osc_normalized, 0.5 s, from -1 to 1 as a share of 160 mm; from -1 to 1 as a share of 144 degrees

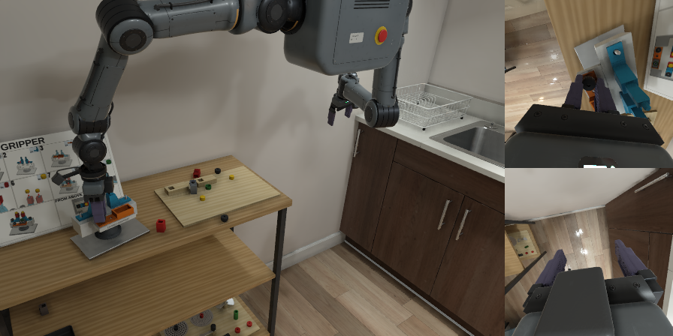R 350 -445 164, 24 -21 -95, -3 -98 20, 94. L 192 669 126, 0 1 -100, 93 -38 0, 25. Base. Camera -788 855 775, 72 -52 -47, -57 -82 4

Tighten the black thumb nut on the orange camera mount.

[0.000, 0.000, 0.000, 0.000, 0.000, 0.000, -1.00, 0.000, 0.001, 0.002, -0.003, 0.000, -0.410, 0.62, 0.000, 0.000, 0.000]
